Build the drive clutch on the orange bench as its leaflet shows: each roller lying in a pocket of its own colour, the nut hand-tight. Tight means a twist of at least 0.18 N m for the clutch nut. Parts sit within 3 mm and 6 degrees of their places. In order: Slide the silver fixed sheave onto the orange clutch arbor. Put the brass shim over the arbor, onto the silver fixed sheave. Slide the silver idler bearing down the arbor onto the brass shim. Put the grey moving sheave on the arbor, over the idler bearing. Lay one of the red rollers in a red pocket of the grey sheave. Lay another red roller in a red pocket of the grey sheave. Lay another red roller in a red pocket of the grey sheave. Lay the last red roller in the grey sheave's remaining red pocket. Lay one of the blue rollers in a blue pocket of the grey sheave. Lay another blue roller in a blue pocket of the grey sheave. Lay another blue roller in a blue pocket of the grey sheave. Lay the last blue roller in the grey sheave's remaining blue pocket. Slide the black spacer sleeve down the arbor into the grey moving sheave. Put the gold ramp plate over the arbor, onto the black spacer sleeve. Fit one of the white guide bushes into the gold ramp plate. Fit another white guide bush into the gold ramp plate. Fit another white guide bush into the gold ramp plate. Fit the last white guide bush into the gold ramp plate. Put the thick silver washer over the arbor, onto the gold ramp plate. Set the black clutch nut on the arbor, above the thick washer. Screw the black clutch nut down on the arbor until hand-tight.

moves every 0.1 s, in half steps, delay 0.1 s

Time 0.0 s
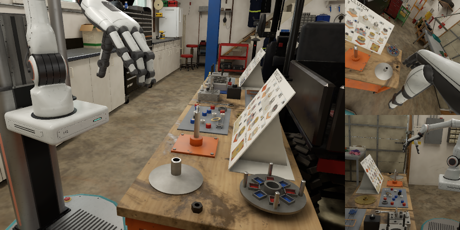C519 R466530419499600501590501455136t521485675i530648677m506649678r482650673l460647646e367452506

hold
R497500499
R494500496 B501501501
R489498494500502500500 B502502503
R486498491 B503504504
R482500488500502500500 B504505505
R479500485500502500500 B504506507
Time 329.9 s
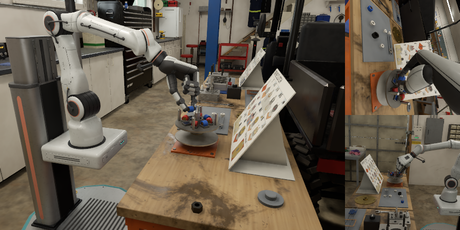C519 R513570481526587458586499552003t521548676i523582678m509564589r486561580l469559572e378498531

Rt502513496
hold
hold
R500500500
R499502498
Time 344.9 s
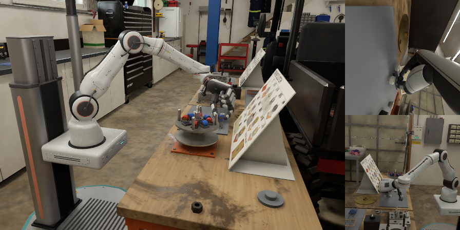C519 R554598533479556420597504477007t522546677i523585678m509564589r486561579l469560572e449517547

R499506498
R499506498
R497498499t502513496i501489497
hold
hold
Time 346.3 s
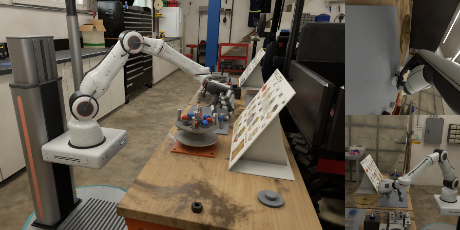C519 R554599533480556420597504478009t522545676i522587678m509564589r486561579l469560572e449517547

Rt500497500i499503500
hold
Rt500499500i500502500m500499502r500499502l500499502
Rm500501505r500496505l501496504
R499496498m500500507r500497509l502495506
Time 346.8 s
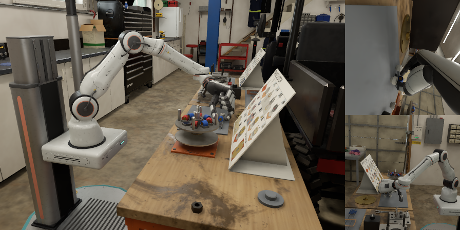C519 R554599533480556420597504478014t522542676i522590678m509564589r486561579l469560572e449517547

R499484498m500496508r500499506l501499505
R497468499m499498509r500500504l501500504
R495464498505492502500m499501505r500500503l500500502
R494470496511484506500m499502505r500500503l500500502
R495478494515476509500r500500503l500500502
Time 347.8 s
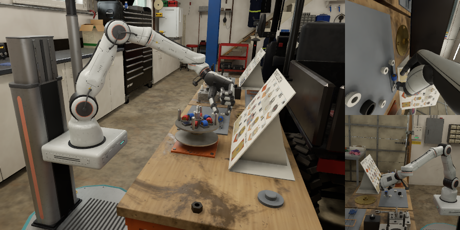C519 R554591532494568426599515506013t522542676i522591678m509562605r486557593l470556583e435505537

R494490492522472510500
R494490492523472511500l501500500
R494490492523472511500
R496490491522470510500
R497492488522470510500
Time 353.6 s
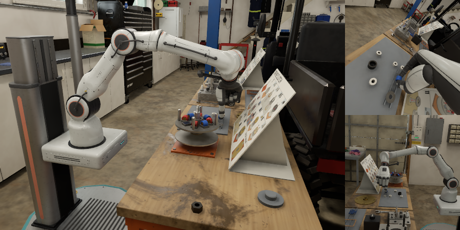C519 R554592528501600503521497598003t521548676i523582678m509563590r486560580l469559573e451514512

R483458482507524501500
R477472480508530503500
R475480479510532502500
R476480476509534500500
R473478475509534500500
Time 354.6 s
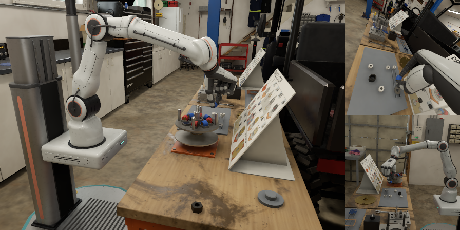C519 R543576518503598518569485571004t522548676i523582678m509564589r486561580l469560572e426501512

R475478479510534502500
R474478477507534501500
R474478477507532501500
R475480479507532501500
R477480478508532503500
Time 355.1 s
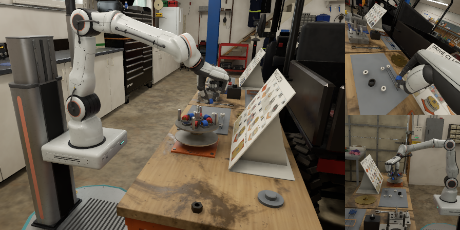C519 R538571513508597525587481546004t522548676i523582678m509564589r486561580l469560572e411497516

R477478478508534503500
R474480477508534503500
R475480479507532501500
R475478479507532501500
R475478479508532503500
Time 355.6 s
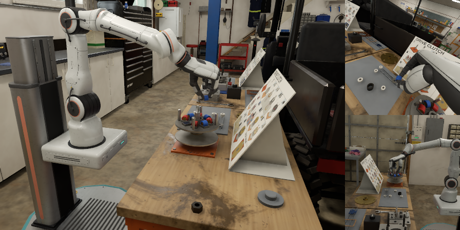C519 R532566508514594530597481514004t522548676i523582678m509564589r486561580l469560572e398496522

R475480479508532503500
R475480479508534503500
R474478477508534503500
R475480474508532503500
R473488462508532503500
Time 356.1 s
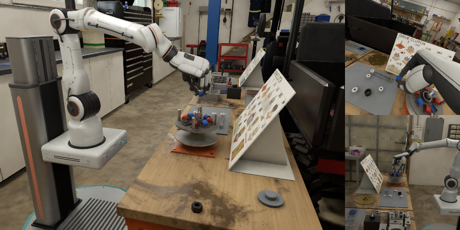C519 R525560502524591533596483478004t522548676i523582678m509564589r486561580l469560572e385497528

R472492449508534503500
R470496439508534503500
R470498435508532503500
R469500433508532503500
R469500433506534504500
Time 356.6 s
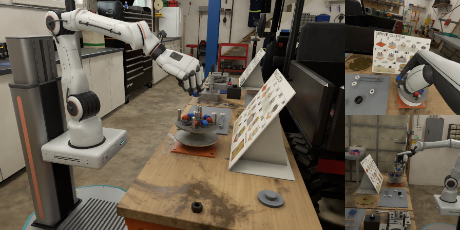C519 R518557488533589532584488448004t522548676i523582678m509564589r486561580l469560572e379498533

R469500433506534504500
R470498430507534506500
R471498432509532505500
R472500436506532504500
R476514447504528505500
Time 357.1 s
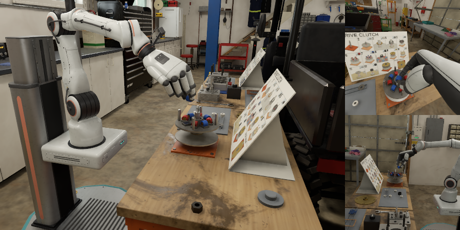C519 R511557470541587529564496423004t522548676i523582678m509564589r486561580l469560572e379499536

R482532460503522503500
R493554479
R502566495499504503500
R505556502
R503540503
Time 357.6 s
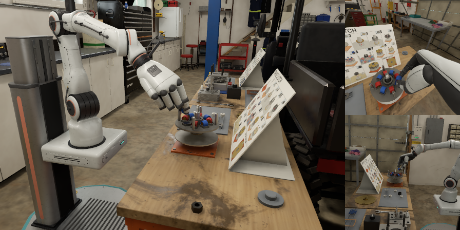C519 R508567461544586525551499414004t522548676i523582678m509564589r486561580l469560572e381498535

R501518502
hold
hold
hold
hold
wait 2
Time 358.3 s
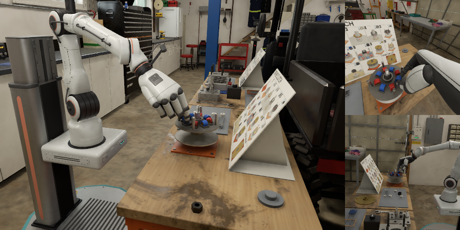C519 R508572461543587525551499414004t522548676i523582678m509564589r486561580l469560572e382498534

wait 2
R500502500
R500504500
R500504500
R500504500
R500504500
Rt503513497
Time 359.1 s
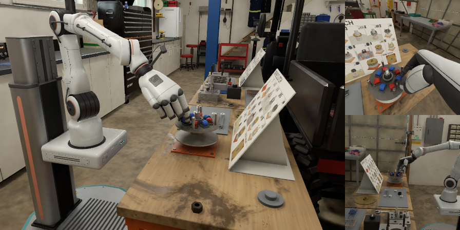C519 R508573461543587525551499414004t522548676i523582678m509564589r486561580l469560572e382498534

R502502499
R502504499
R500504500
R498504501
R500502500
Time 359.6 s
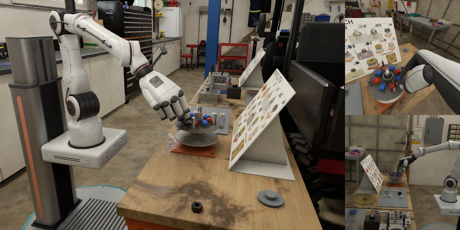C519 R509574461543587525551499414004t523548677i523582678m509564589r486561580l469560572e382498534

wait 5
R500500500
hold
hold
R500500500t501507498i501494498
Rt500501500i500499500
Rt500499500i500501500
Rt500498500i500501500
Rt500498500i500502500
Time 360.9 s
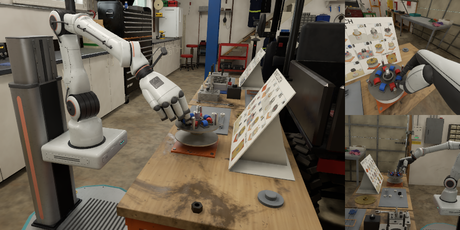C519 R509575461543587525551499414006t523547677i522583678m509564589r486561580l469560572e382498534

Rt500498500i499503500
Rt500497500i499503500
Rt500499500i499503500m500500503r500499502l500499502
Ri500503500m500498509r500498506l501496504
Rt500501500m500499506r500498505l500498506
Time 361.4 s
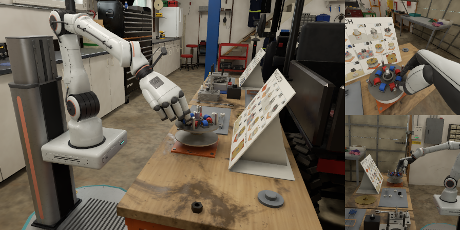C519 R509575461543587525551499414011t522543677i522587678m509564589r486560580l469560572e382498534

Rt499501500m500499509r500498509l501497505
Rm500499508l501499507
Rr500499506l501499506
Rm499500503r500500503l500501504
Rm499500502r500500503l500500502
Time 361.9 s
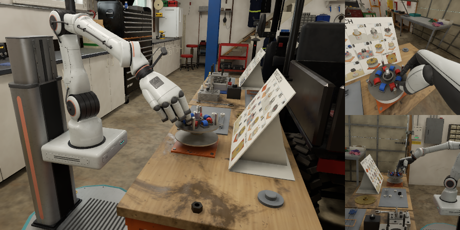C519 R509575461543587525551499414010t522544677i522589678m509561603r486557591l470555582e382498534

R497494499
R491484495m500500502r500500501
R489470494
R489456494
R489446494
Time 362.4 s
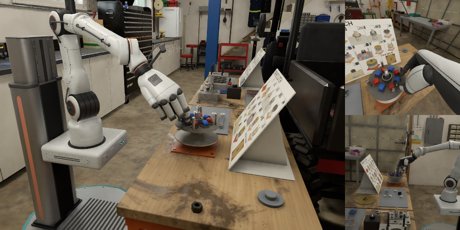C519 R508572461544587525550499414010t521544677i522589678m509561605r486557594l469555584e381498535

R491442495
R496450495
R497464497
R497480499
R500492500
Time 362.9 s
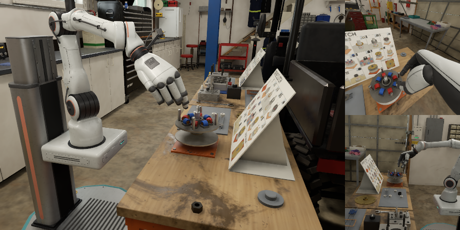C519 R506559459543587525550499414010t521544677i522589678m509562606r486557594l469555584e380499537

hold
hold
hold
R504498509498494501500t500496500i499504500
R509496520495486503500t500492500i499508500
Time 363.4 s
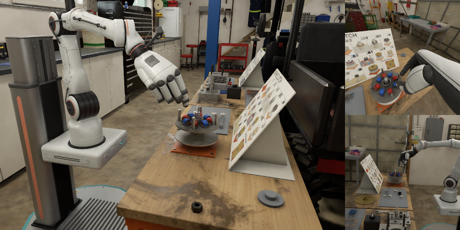C519 R506558460543587525551499414010t521544677i522589678m509562606r486557594l469555584e380499537

R516496534489478505500i499507500
R520496544486474509500
R524494546486470509500
R524494546485470507500
R523496545487470506500
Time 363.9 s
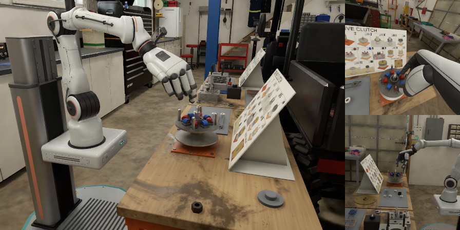C519 R510557470532592523569494428021t521537677i521596678m509562606r486557594l469555584e379499535

R523496545488470508500
R523500549488470508500
R524504557487470506500
R525510568487470506500
R525516577488470508500
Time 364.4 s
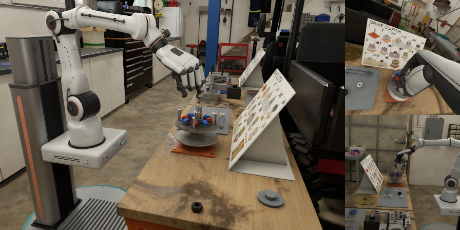C519 R516558484519597517587492452021t521537677i521596678m509562606r486557594l469555584e380498531

R525522583488470508500
R524524586487470506500
R524524586487470506500
R522526587488472508500
R521530583490476507500
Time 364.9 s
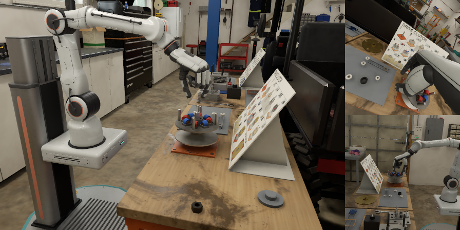C519 R522564506507599507598494479021t521537677i521596678m509562606r486557594l469555584e382497525

R518534582493478503500
R512540578496484502500
R506546574498490501500
R503552573501494502500
R501552570500496500500
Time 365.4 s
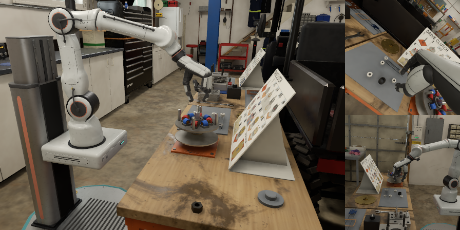C519 R525575527502600500600498495021t521537677i521596678m509562606r486557594l469555584e388496522

R501556550500496500500
R500558529
R499548512
R498532501
R498516496
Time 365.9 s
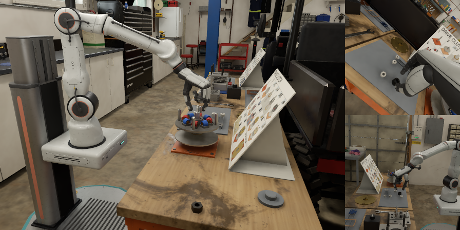C519 R525590537502600500600498497021t521537677i521596678m509562606r486557594l469555584e393496521

R499504498
hold
hold
R497502499
R497506499
R497512499
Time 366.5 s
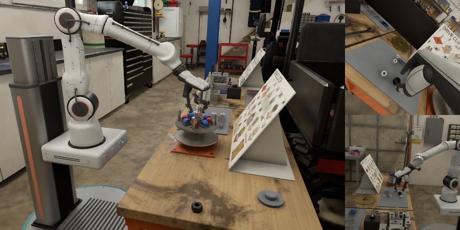C519 R525591537502600500600498497021t521537677i521596678m509562606r486557594l469555584e394496521

R497514497
R497516497501500497500
R499514498
R498514501500500500500
R498512501
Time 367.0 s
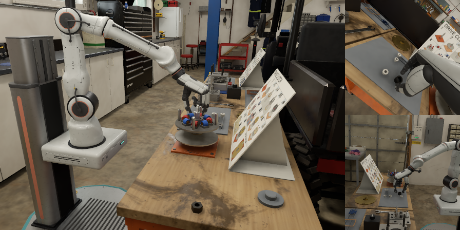C519 R525595537503600501600497497021t521537677i521596678m509562606r486557594l469555584e394496521

R499510498
R499506498
hold
hold
hold
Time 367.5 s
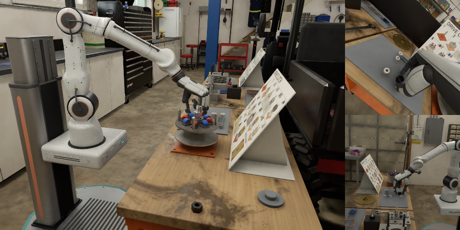C519 R525598537503600500600497497021t521537677i521596678m509562606r486557594l469555584e395496522

Rt500507500i500494500
hold
Rt500507500i500494500
Rt500506500i501493500
Rt500503499i500496499
Rt501507497i501492497m500500497r500500497l501500498
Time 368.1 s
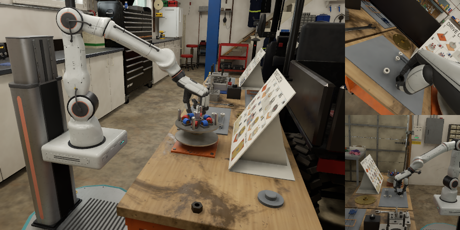C519 R525597537503600500600497497012t521543678i522590679m509562606r486557594l469555584e395496522

Rt501512496i502488496m500499495r500500496l501501496
Rt501514496i502488496r500500496
Rm500500495r500500496l501501496
Rt501513497m500500495r500500496l501501497
Ri501489497r500501496l501501497
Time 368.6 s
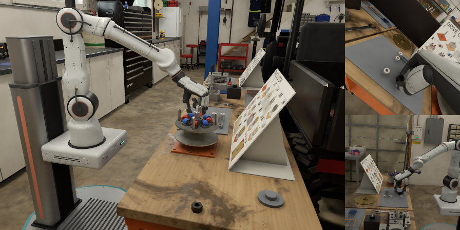C519 R525598537503600500600497497011t521543676i522589678m509561599r486557588l470557579e395496522

Rm500500496r500501496l500501497
Rm500500496r500501496l500501497
hold
Rm500500496r499501496l500501497
R499488498
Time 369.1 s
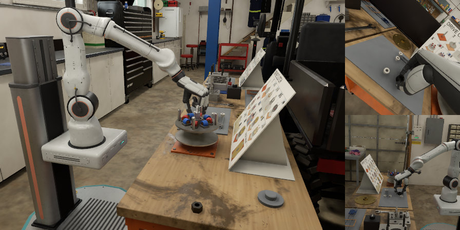C519 R525598537503600500600497497010t521543676i522589678m509561594r486558583l470558575e395496522

R499470498m500501497r499502498
R499448494
R499432483500502500500m500502498r500502499l500500499
R497426464500504500500
R496432444500506500500
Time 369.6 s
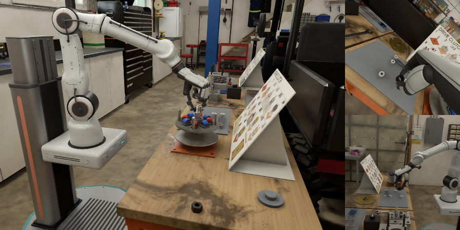C519 R525586534503600500600497496011t521544676i522589678m509563589r486560580l469559573e391496521

R499436430500508500500
R501440427501508502500
R501440427498508501500
R500442429498508501500
R498444428498508501500
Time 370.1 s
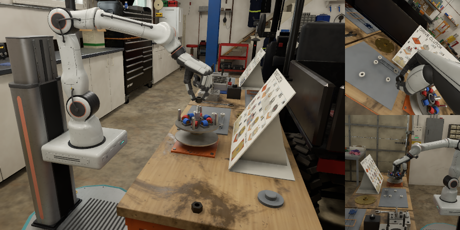C519 R525569516503600501599497489012t521544676i522589678m509564589r486561580l469559572e387496522

R497444427498508501500
R495456423498508501500
R492476416498506501500
R489490410498506501500
R488492408498506501500
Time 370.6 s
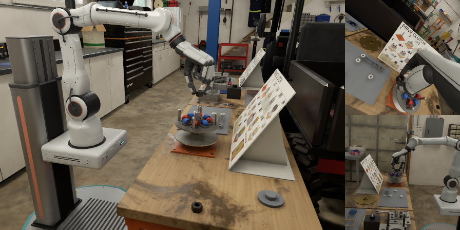C519 R524558495503600500598497483012t521544676i522589678m509564589r486561580l469559572e389496524

R487494409500504500500
R487494409500504500500
R489502419498504501500
R491516442498504501500
R493528466
